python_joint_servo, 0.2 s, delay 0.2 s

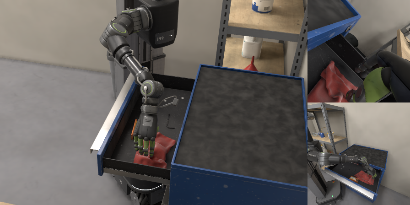R joints 111 49 45 63 -98 -50 64, 629 -391 919, 0 0 -100, 75 -66 0, 42, tips 16 21 113, 25 79 114, 7 79 115, -11 79 111, -28 78 98. Torso joints 769. Camera 1634 -1031 1976, -68 44 -58, 53 85 2
arm.servo_j([1.941, 0.851, 0.787, 1.105, -1.714, -0.874, 1.111])
arm.gripper.move(0.042)
arm.move_thumb(0.016, 0.021, 0.113)
arm.move_index(0.025, 0.079, 0.114)
arm.move_middle(0.007, 0.079, 0.115)
arm.move_ring(-0.011, 0.079, 0.111)
arm.move_little(-0.028, 0.078, 0.098)
torso.move(0.769)

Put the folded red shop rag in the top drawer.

arm.servo_j([1.912, 0.840, 0.778, 1.094, -1.719, -0.847, 1.132])
arm.move_index(0.025, 0.078, 0.114)
arm.move_little(-0.028, 0.080, 0.098)
